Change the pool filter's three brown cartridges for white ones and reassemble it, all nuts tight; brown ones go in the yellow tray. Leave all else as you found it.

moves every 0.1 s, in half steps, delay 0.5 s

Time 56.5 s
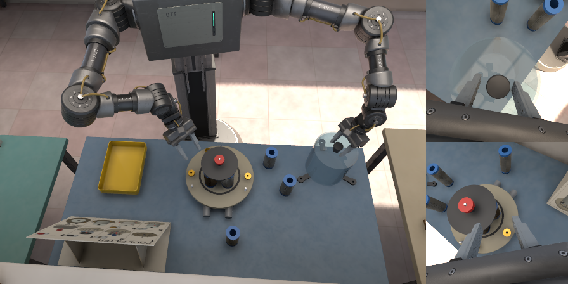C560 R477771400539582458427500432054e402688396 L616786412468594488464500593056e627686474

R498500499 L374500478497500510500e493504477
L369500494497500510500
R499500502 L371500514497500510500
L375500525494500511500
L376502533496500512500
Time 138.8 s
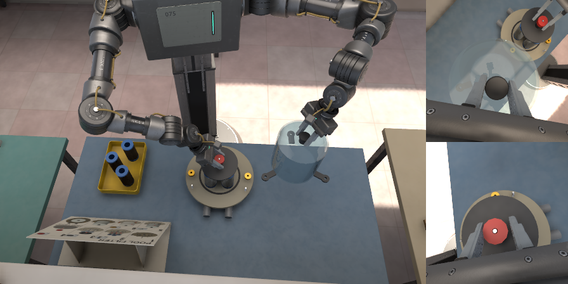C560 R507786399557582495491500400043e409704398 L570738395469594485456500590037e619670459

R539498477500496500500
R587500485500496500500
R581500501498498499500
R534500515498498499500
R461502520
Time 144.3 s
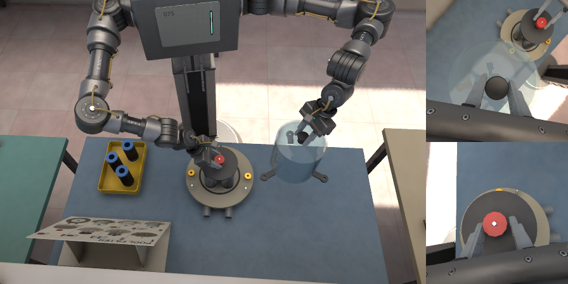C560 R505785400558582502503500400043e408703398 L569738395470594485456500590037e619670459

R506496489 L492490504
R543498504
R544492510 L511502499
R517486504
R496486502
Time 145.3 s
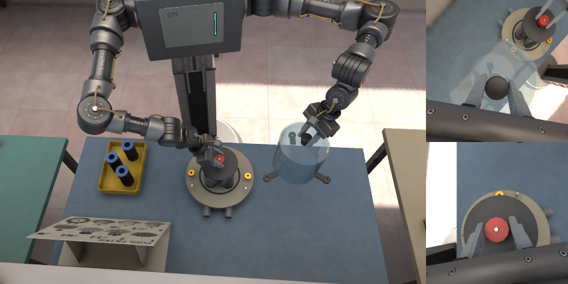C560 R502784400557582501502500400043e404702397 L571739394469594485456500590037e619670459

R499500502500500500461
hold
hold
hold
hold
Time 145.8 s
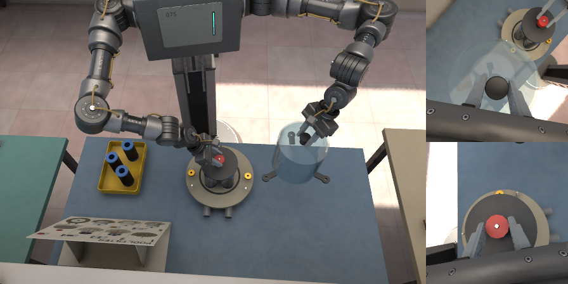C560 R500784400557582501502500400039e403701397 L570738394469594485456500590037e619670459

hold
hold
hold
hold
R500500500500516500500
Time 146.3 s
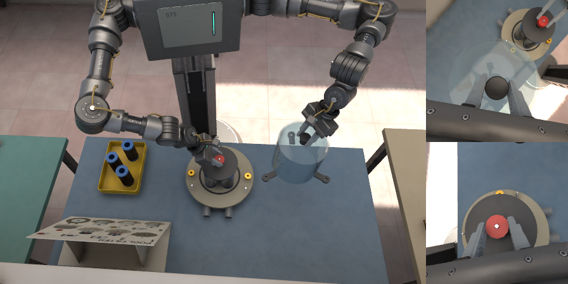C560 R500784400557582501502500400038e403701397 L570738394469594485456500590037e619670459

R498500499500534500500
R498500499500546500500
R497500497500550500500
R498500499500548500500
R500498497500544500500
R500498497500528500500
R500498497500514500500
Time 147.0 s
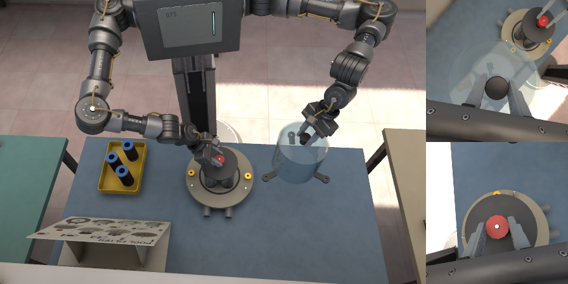C560 R501784400557582494490500401039e403702398 L570738394469594485456500590037e619670459

hold
hold
R498500499500516500500
R497500497500532500500e531498500
R498500496500542500500
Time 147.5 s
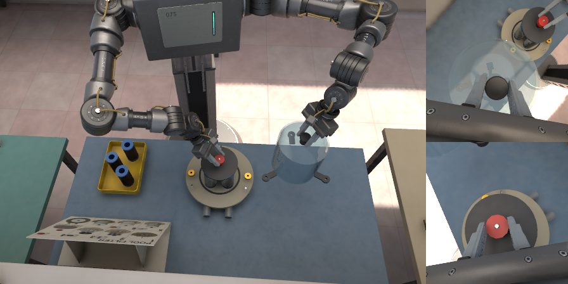C560 R500784400552582477459500409037e406705398 L570738394469594485456500590037e619670459

R498500496500544500500
R498500496500550500500
R498500496498548499500
R498498496498534499500
hold
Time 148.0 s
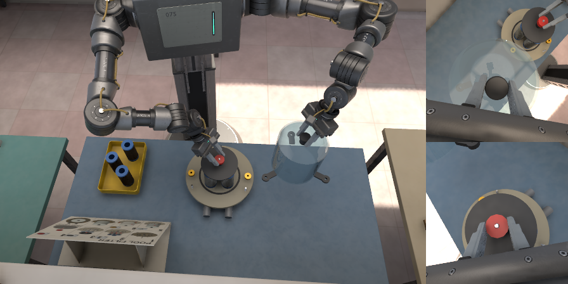C560 R500784400549582470448500415037e409706398 L570738394469594485456500590037e619670459

R498498496500510500500
hold
hold
R498498496500508500515
R498498496500506500511
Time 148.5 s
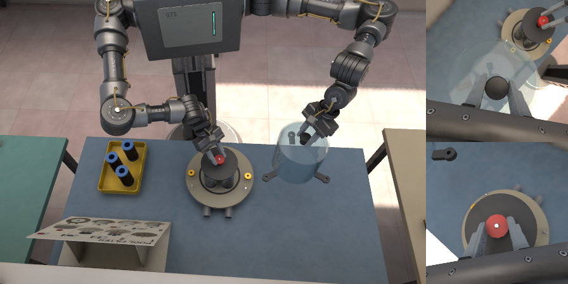C560 R500784399538582457426500433036e421706399 L570738394469594485456500590037e619670459

hold
hold
R497490503 L485492503
R495468506 L461488504
R484452510500496500495 L429482505
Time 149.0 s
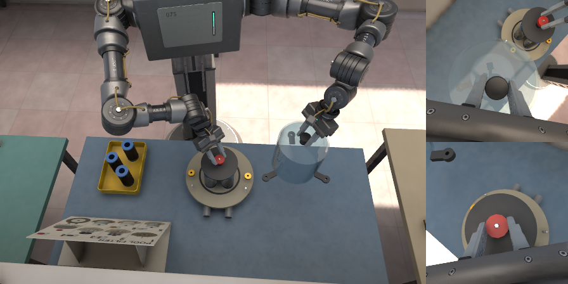C560 R500784399538582457425500434038e421706399 L570738394469594485456500590037e619670459

R467454509500488500500 L403478506
R447472506500476500500 L387474506
R433492503500466500500 L380474508e452476445
R428510503500460500500 L380474508e446474443
R432524504500458500500 L383474511e441476442
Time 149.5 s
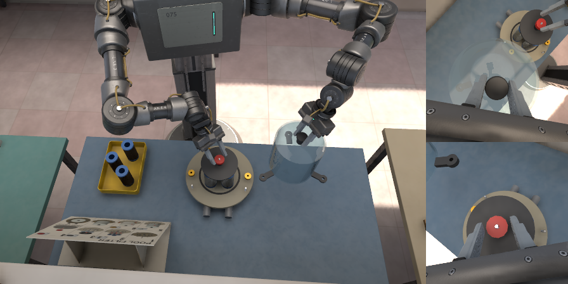C560 R500780399537582456424500435042e422705399 L566738395469594485456500590037e618669458

R438536507500458500500 L385474512e434476442
R442544508501458498500 L387476512e428476442
R444550506501458498500 L387476509e420474443
R442552505501458498500 L386474508e417474446
R441554506498458499500 L391486507e415484449
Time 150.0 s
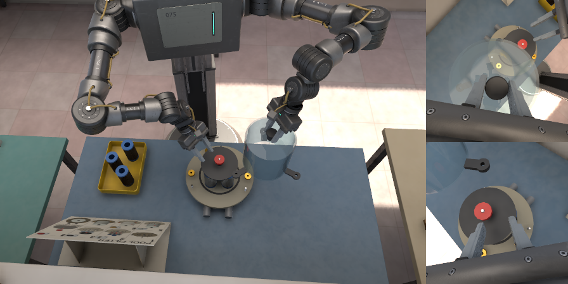C560 R486776401546582466441499419042e402702398 L539733396470594485455500590037e609665446

R441554506498458499500 L401508508e420500453
R442552508500460500500 L430542507e439524461
R444550506500460500500 L463574504e469548472
R448546507500464500500 L493594502e489566481
R458538504500470500500 L506598502e497570487
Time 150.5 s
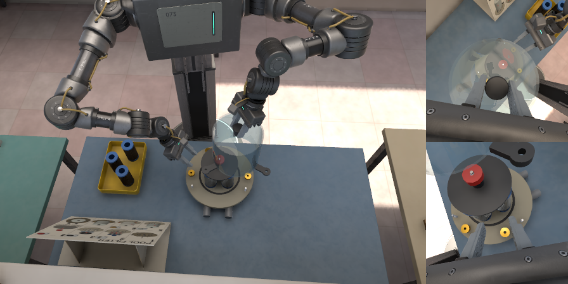C560 R472788402555582484473500404042e376710406 L511728398470594485455500590037e591660432

R473524504500478500500 L506594505e502568491
R487512503 L503592505e502568494
L503588505e498566496
R499500502 L503574503e498550496
L503550503
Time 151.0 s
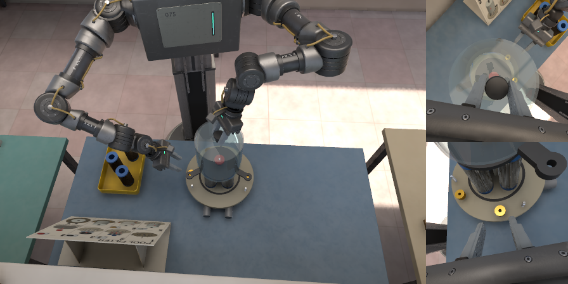C560 R457801403557582504507500400042e365713412 L498745399469594484456501590037e578671422

hold
L500502503
hold
hold
hold
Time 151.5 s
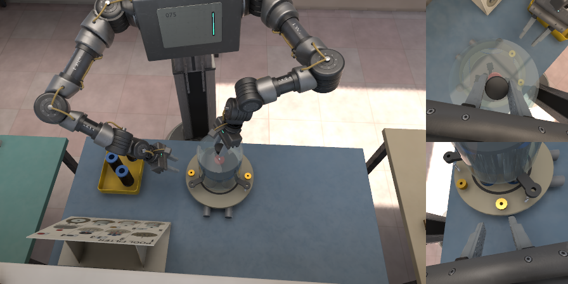C560 R456803403557582507512500401042e364713412 L499764399469594485456500590037e578683421

hold
R502500501
R504500501
hold
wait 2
L497502503
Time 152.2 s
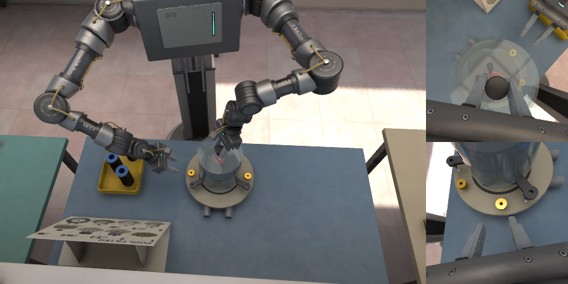C560 R456803403557582507512500401042e364713412 L499766399469594485456500590037e578685421

L493506505
L492508504
L496502499
L503500497
L507498501
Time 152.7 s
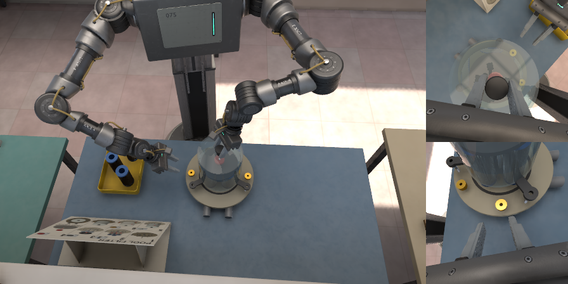C560 R456803403557582507512500401042e365713412 L499766399469594485456500590037e578685421

L506498505
L504498508
L500500510
L494500508
R500500500 L490500502
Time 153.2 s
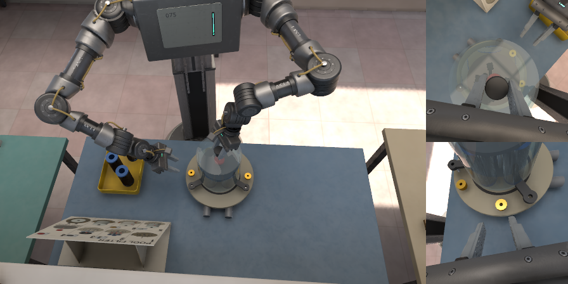C560 R456803403557582507512500401042e365713412 L498768399469594485456500590037e577687421

L491502495
L498508496
L504514498
L508514499
hold
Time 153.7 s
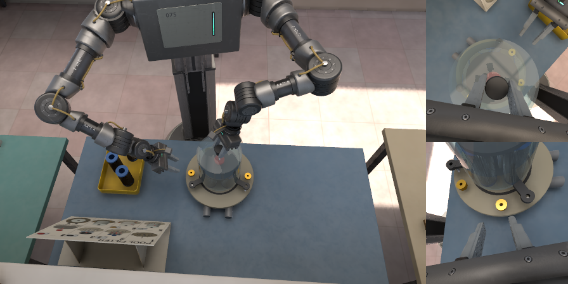C560 R456803403557582506512500401042e365713412 L498768400470594485456500590037e577687421

hold
hold
L510500500
L510490500
hold
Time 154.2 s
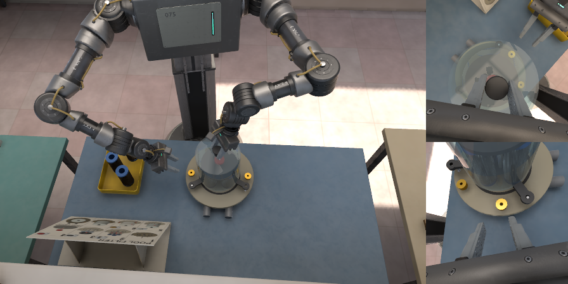C560 R456803403557582506512499401042e365713412 L496768400469594484456500590037e576688421

L504494501
L503498500
L504498498
L506498499
L506498502500496500500
L503498505500498500500
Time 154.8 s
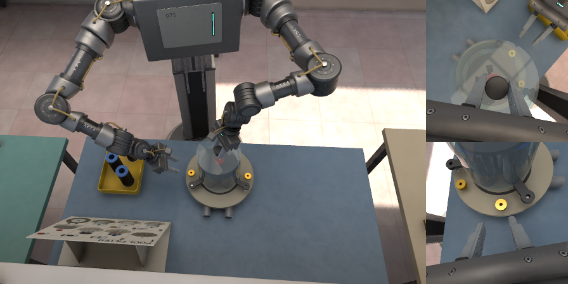C560 R456803403557582507512500401042e365713412 L498768399469594485456500590037e577687421

L499498507500500500500
L494498508501502498500
L490498502501502498500
L492498494500498500500
L496498489500496500500
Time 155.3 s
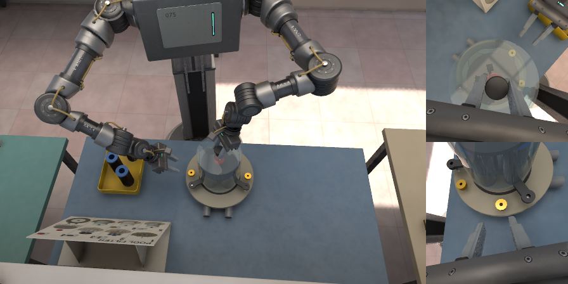C560 R456803403557582507512500401042e365713412 L498768400469594485456500590037e578687421

L505498491
L512498494499500502500
L514498501497502500500
L512500507498504499500
L506500512498500499500
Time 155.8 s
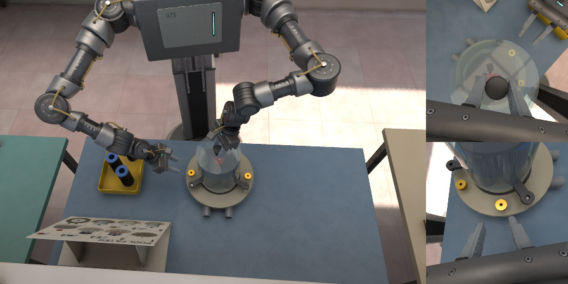C560 R456803403557582507512500401042e365713412 L497768400470594485456500590037e576687421

L498500512501496498500
L488498508503494500500
L484498500
L486496491503498503500
L494498488502502504500
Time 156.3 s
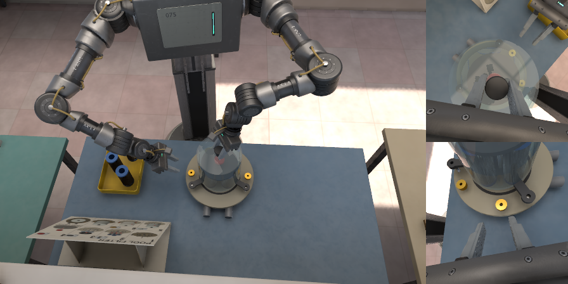C560 R456803403557582506512499401042e365713412 L498768399469594485457500590037e578687421

L504502495500500503500
L512510504
L509508508499496502500
L506502505500498500500
hold
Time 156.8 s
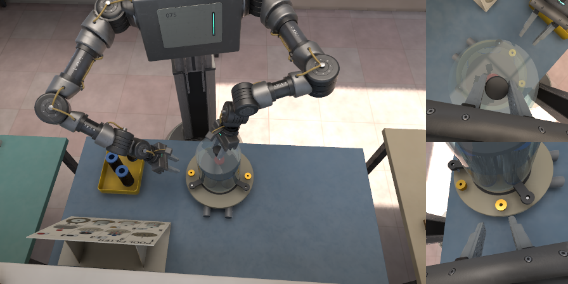C560 R456803403557582507512500401042e365713412 L497769400470594485456501590037e575687420

hold
R525504497 L500510500501498498500
R549506493 L500522500
R564508490 L501522498
R559506491 L503514500500498500519
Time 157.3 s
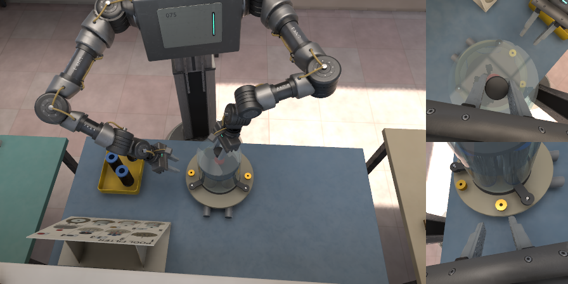C560 R456803403557582507512500401042e365713412 L498770400468594485456500590037e577690421

R538504495
R514502499
hold
L497494500
L502474501
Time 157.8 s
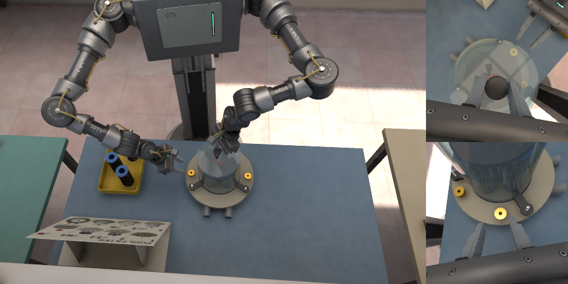C560 R464804402557582507512500401042e371715409 L497774399469594485456500590037e577692421

L507450503500502500486
L522430520500504503500
L535426539499506504500
L558438552497508507500e584460545
R502498501 L578456550497510510500e603478563
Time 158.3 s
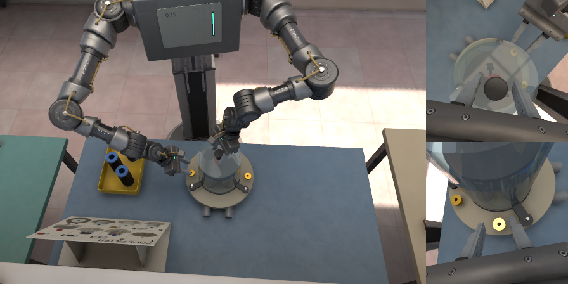C560 R468804401557582506512499401042e376716408 L497774399470594485456500590056e576692421

L597482530498510512500e615498580
L603506506498512512500
L588546486497512510500
L560572477497512510500
L534598474497512510500
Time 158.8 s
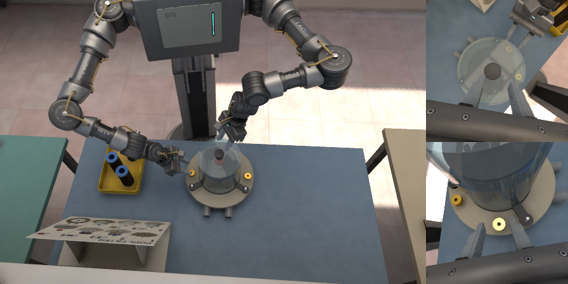C560 R468804401557582507512500401042e376716408 L506759407466593484460500592042e592682429

L520604472497512510500
L513610474497510510500
L512610476497510510500e489568507
L512610476495510509500e483562502
L511608473495508509500e477560497
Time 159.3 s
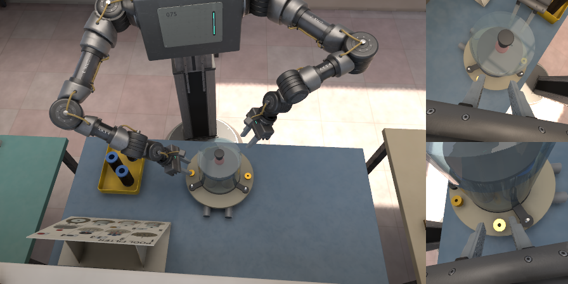C560 R469804401557582506512499401042e376716408 L526766406456589486469499595042e609692445

L509590479497506507500
R500500500 L507568485498506506500
L503536490
hold
L500500500
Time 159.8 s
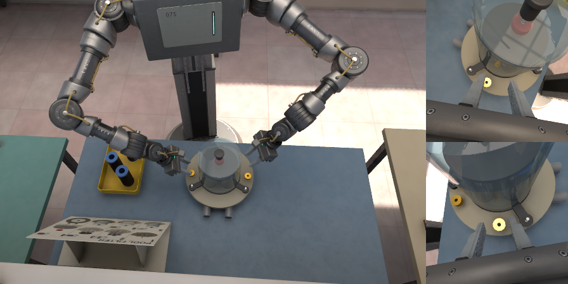C560 R469804401557582506512499401042e376716408 L529793400447584489478499598042e606708446

hold
hold
R504526501 L496526499
R510552500 L491552498
R512568502 L488566498
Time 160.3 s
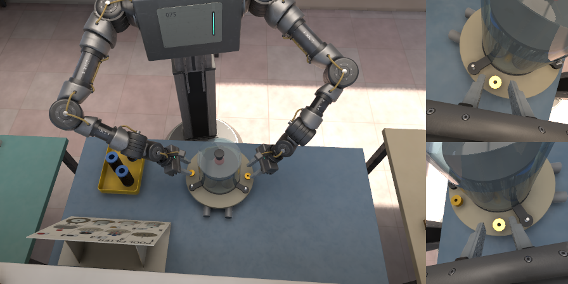C560 R469804401557582506512499401042e376716408 L530804397444582490481500598042e603714445

R511560499 L488558496
R507538501500500500500 L491538498
hold
hold
R499498502500500500494 L500500503499500502494
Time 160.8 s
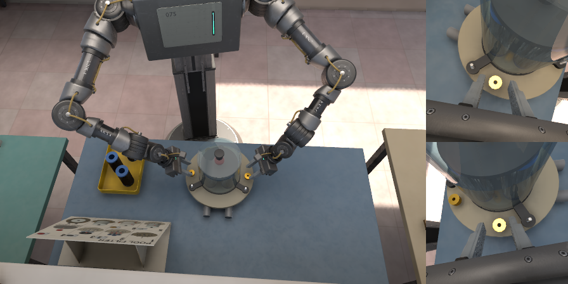C560 R470811401557582507512500401042e379721409 L529811397444582490481500598042e600718444

hold
hold
L500498497500500500504
R500500500500500500464 L500498500500500500464
hold
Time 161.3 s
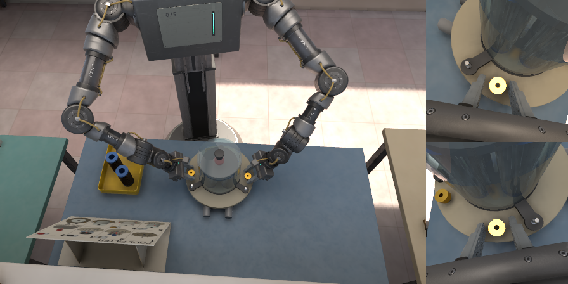C560 R471817401557582507512500401042e381724410 L528817396444582489481500598042e597722444

hold
R502500501
R501496498 L500496497
R502474491500498500500 L498478490500496500500
R503452477500494500500 L494458475500492500500
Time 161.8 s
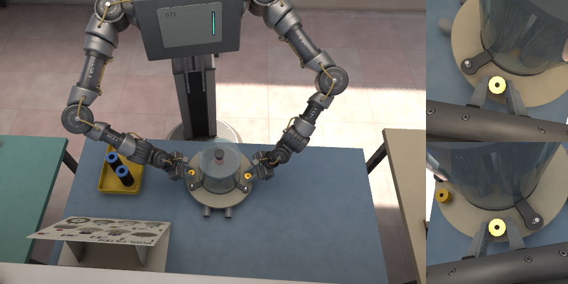C560 R471817401557582507512500401028e381724410 L528817396443582489481500598028e598722444

R504446447500488500500e518448471 L490450448500484500500
R506458423500482500500 L488454426500478500500
R506482425500484500500 L488478432500480500500
R503504446500490500500 L493500451500486500500
R500510474 L495508478
L498502493
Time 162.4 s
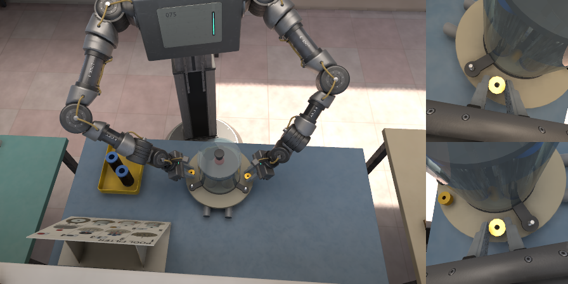C560 R471813400557582508514500401028e381721408 L528813395444582488479500598027e598720444

R499498502
hold
hold
hold
hold
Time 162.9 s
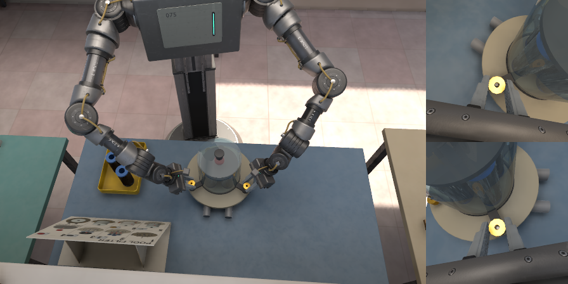C560 R472809385556582514524500403028e389715403 L526809381445582481467500594027e594719439

R500500500
hold
R500500500500498500500
L500500500
hold
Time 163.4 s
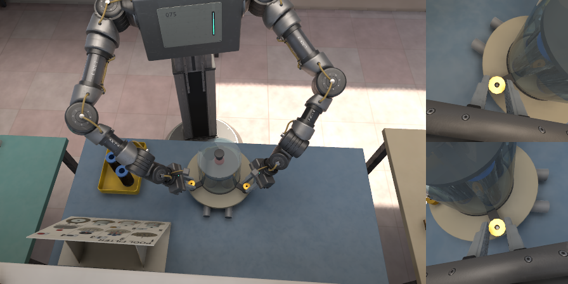C560 R472809386556582513523500403028e389715403 L526809381446582481466500594027e594719439

hold
R499502504 L497502503
R499504507 L493506505
R501508506 L495508503
R500508500 L499508502
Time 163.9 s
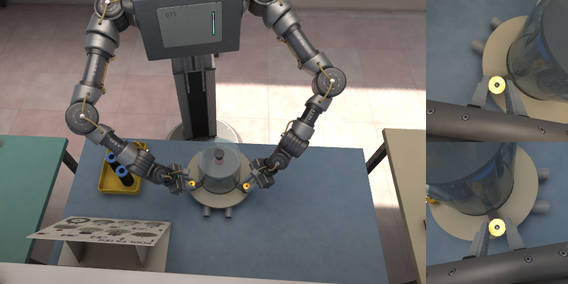C560 R472809385556582514524500403028e389715403 L526809382446582481466500594027e594719439

R498510499 L501510498
R500510500 L500512500
R500508500 L500508500
hold
R500500500 L500498500500498500500
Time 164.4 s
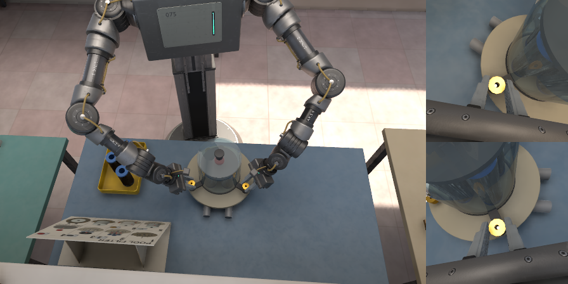C560 R472810386556582514524500403028e390716404 L525810382446582481466500594027e593720439

hold
hold
hold
hold
L500500500
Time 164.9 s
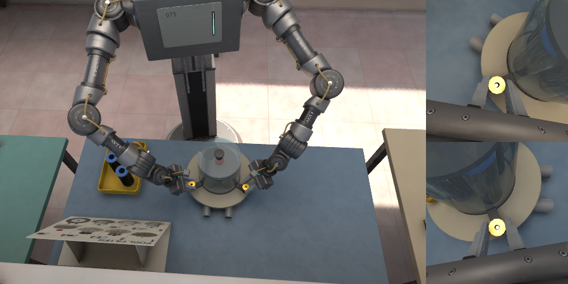C560 R472812386556582514524500403028e390717404 L525812382446582481466500594027e592721439

hold
R499498502
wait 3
R500510500 L500510500
R502518501500500500515 L500518500500500500514
R500518503500500500504 L500518500500500500505
hold
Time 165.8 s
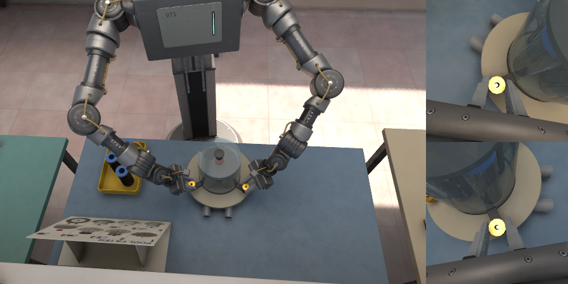C560 R472812386556582514524500403028e390717404 L525812382446582480466500594027e592721439

hold
R496500499 L502500501
R480500502 L520500501
R465500502 L536500503
R471500492 L530500514
R494500482 L505500519
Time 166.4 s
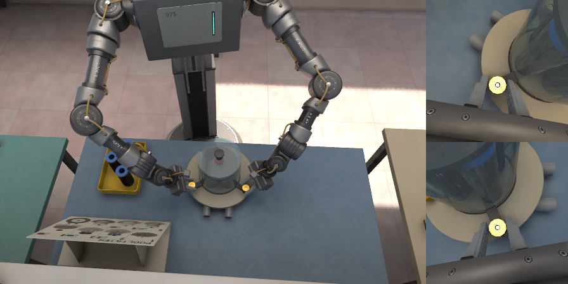C560 R472814386556582514524500403032e391719404 L525814382446582480466500594032e591722439

R537500489 L462500508
R565500509 L437500485
R556500520 L445500473
R518498522 L479500475502502501500
R467500509 L532500492
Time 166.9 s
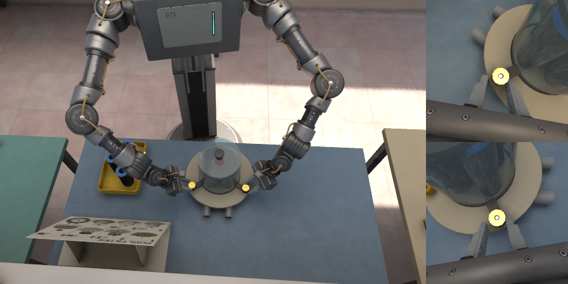C560 R467814385556582514524500403032e388718405 L529815383446582480466500594032e595722441

R438498494500500500500 L563498515
R447500483 L555496527498498499500
R484500479 L521496525
R536500488500498500500 L464498510
R562502506 L437502485
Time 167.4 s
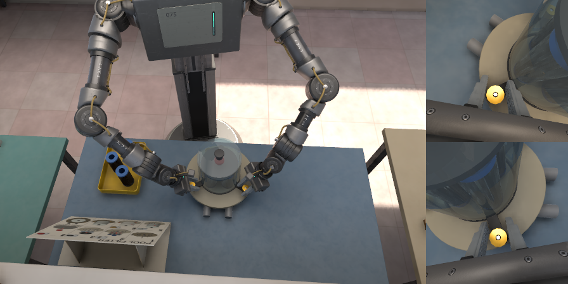C560 R475815388556582514524500403033e392719404 L522815380446582481466499594033e589723438

R553500517 L443502472
R516498521 L479502475
R466500511 L535500492
R437500495 L561498516
R445500482 L558498527498498499500
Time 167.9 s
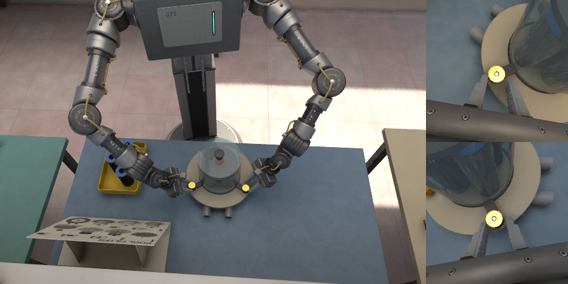C560 R472815385555582516526501403033e393719404 L526814383447582479464501593034e592723440

R482500481 L520498524
R533500491 L465498508500498500500
R561502508 L437500485
R555498518 L446500472
R516498521498500499500 L483502473
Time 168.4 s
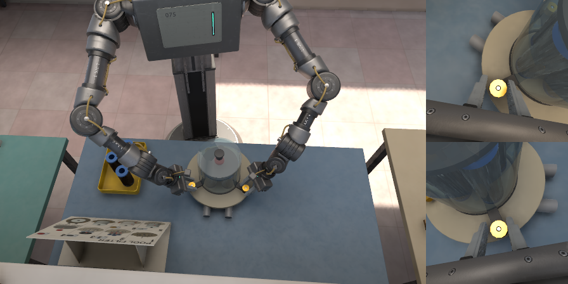C560 R471814387556582514525499403032e390719405 L526815382446582481465499594033e591722439

R467498509 L535500492
R437498493 L561498516
R445500479 L557498525
R483500476502498501500 L520498524
R536500490 L467498506
